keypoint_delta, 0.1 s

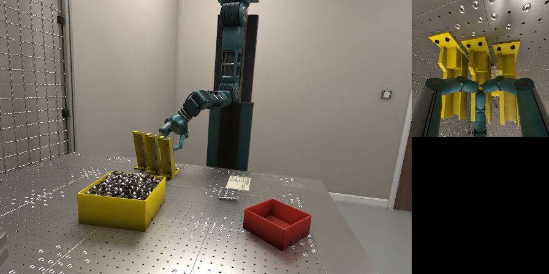R -153 242 969, -41 73 -55, 59 -25 -77, 10, tips 0 -13 136, 11 7 136, -11 7 136. Camera 328, 1 19 98, 100 -6 0

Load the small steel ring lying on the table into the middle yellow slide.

R494513486505498492494503507t500501499i495497497m505497496
